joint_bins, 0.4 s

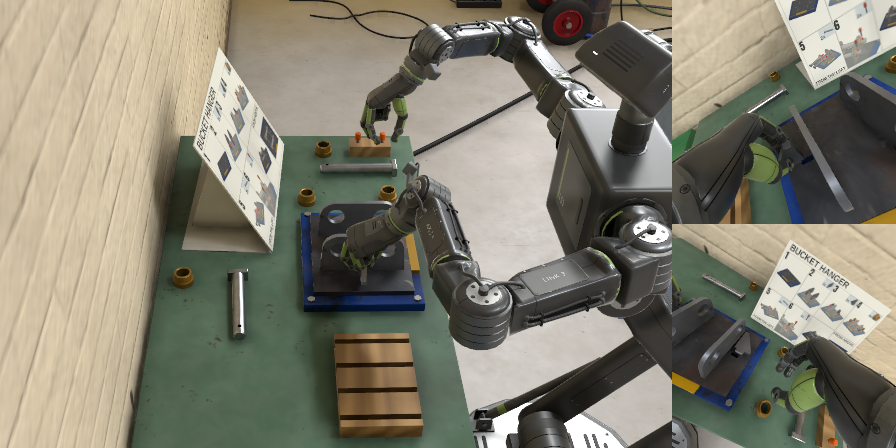R joints 108 81 -89 123 86 -73 47, 422 -300 1037, -5 18 -98, 100 1 -5, 22, tips 15 28 124, 24 65 125, 6 66 125, -10 40 66, -22 39 60. L joints 87 26 -87 111 52 -81 90, 483 -1 938, -2 -17 -99, -100 0 2, 5, tips 15 -37 124, 24 -57 126, 6 -58 125, -10 -42 56, -22 -42 51. Torso joints 376. Base. Camera 636 1340 2072, -6 -79 -61, -100 4 3

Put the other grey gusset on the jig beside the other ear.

128 128 128 128 128 128 128 60 128 128 128 128 128 128 128 128 128 128 128 128 128 128 128 124 120 127 123 123 129 132 0 128 128 128 128 129 127 128 128 128 128 127 127 128 128 128 128 128 128 128
